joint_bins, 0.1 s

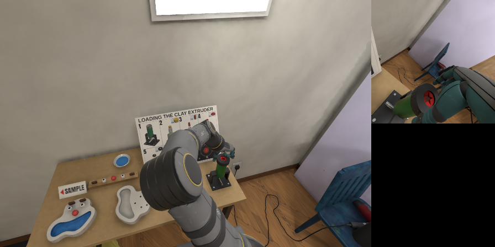R joints -55 37 -73 116 -2 47 84, 417 -146 177, 0 1 -100, -10 -100 0, 49, tips 13 -3 105, 13 81 106, 6 36 61. Torso joints 577. Base. Camera 21 137 759, 74 -20 -64, -27 -96 0

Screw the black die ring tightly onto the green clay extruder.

121 109 119 140 110 104 103 153 128 128 128 128 128 128 128 128 129 128 128 128 128
